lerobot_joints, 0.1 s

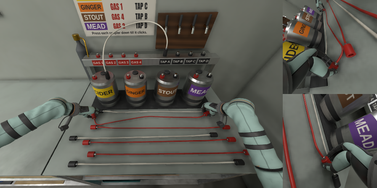R joints 24 39 7 104 64 -90 6, 561 -391 19, 12 -23 -97, 90 44 0, 16, tips 12 25 104, 18 53 105, 4 53 105. L joints 40 70 -38 103 94 -51 -24, 548 265 19, 23 11 -97, -42 91 0, 15, tips 13 -26 104, 16 -54 105, 3 -53 105. Torso joints 174. Base. Head 0 32. Camera 214 -19 532, 70 1 -71, 0 -100 -1
{"right_j1.pos": 24.2, "right_j2.pos": 39.0, "right_j3.pos": 6.8, "right_j4.pos": 103.9, "right_j5.pos": 64.2, "right_j6.pos": -90.0, "right_j7.pos": 5.7, "right_grip.pos": 19, "right_thumb_x.pos": 12.3, "right_thumb_y.pos": 25.0, "right_thumb_z.pos": 103.9, "right_index_x.pos": 17.9, "right_index_y.pos": 53.1, "right_index_z.pos": 105.2, "right_middle_x.pos": 4.4, "right_middle_y.pos": 53.3, "right_middle_z.pos": 104.9, "left_j1.pos": 40.4, "left_j2.pos": 70.1, "left_j3.pos": -37.8, "left_j4.pos": 103.1, "left_j5.pos": 94.0, "left_j6.pos": -51.2, "left_j7.pos": -24.4, "left_grip.pos": 19, "left_thumb_x.pos": 12.6, "left_thumb_y.pos": -25.7, "left_thumb_z.pos": 104.4, "left_index_x.pos": 16.1, "left_index_y.pos": -53.9, "left_index_z.pos": 105.1, "left_middle_x.pos": 2.6, "left_middle_y.pos": -53.4, "left_middle_z.pos": 105.1, "t1.pos": 174.5, "forward.pos": 0.0, "left.pos": 0.0, "turn_left.pos": 0.0, "pan.pos": -0.1, "tilt.pos": 31.9}

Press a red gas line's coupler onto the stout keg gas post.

{"right_j1.pos": 24.4, "right_j2.pos": 39.0, "right_j3.pos": 6.8, "right_j4.pos": 103.9, "right_j5.pos": 64.3, "right_j6.pos": -90.1, "right_j7.pos": 5.8, "right_grip.pos": 1, "right_thumb_x.pos": 17.0, "right_thumb_y.pos": 59.3, "right_thumb_z.pos": 86.1, "right_index_x.pos": 16.2, "right_index_y.pos": 28.5, "right_index_z.pos": 92.9, "right_middle_x.pos": 4.4, "right_middle_y.pos": 40.6, "right_middle_z.pos": 99.6, "left_j1.pos": 40.4, "left_j2.pos": 70.1, "left_j3.pos": -37.6, "left_j4.pos": 102.9, "left_j5.pos": 94.7, "left_j6.pos": -51.3, "left_j7.pos": -24.9, "left_grip.pos": 1, "left_thumb_x.pos": 17.8, "left_thumb_y.pos": -62.1, "left_thumb_z.pos": 84.5, "left_index_x.pos": 16.9, "left_index_y.pos": -29.0, "left_index_z.pos": 93.2, "left_middle_x.pos": 4.2, "left_middle_y.pos": -39.8, "left_middle_z.pos": 98.3, "t1.pos": 174.4, "forward.pos": 0.0, "left.pos": 0.0, "turn_left.pos": 0.0, "pan.pos": -0.1, "tilt.pos": 32.0}
